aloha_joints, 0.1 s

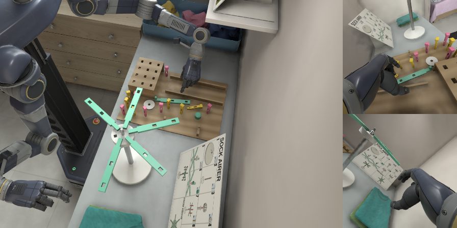R joints 105 18 -10 109 85 -108 -65, 256 -475 1047, 59 -2 -81, 80 21 57, 70, tips 15 4 125, 24 89 126, 6 89 125, -10 40 66, -21 39 60. L joints 41 65 -78 58 103 -82 -61, 512 177 912, -27 -6 -96, -22 98 0, 47, tips 15 -4 125, 14 -88 126, 6 -44 74, -10 -40 66, -22 -40 59. Torso joints 628. Base. Camera 623 -575 1893, -10 50 -86, 97 25 3
[0.712, 1.136, -1.370, 1.015, 1.794, -1.425, -1.063, 0.49, 0.015, -0.004, 0.125, 0.014, -0.088, 0.126, 0.006, -0.044, 0.074, -0.010, -0.040, 0.066, -0.022, -0.040, 0.059, 1.839, 0.311, -0.180, 1.902, 1.482, -1.887, -1.135, 0.73, 0.015, 0.004, 0.125, 0.024, 0.089, 0.126, 0.006, 0.089, 0.125, -0.010, 0.040, 0.066, -0.021, 0.039, 0.060, 0.628, 0.000, 0.000, 0.000]

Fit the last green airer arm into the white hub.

[0.618, 1.107, -1.370, 0.853, 1.818, -1.452, -1.141, 0.35, 0.015, -0.015, 0.125, 0.015, -0.078, 0.126, 0.006, -0.044, 0.074, -0.010, -0.040, 0.066, -0.022, -0.040, 0.059, 1.839, 0.312, -0.180, 1.901, 1.482, -1.886, -1.135, 0.74, 0.015, 0.004, 0.125, 0.024, 0.089, 0.126, 0.006, 0.089, 0.125, -0.010, 0.041, 0.066, -0.021, 0.039, 0.060, 0.627, 0.000, 0.000, 0.000]
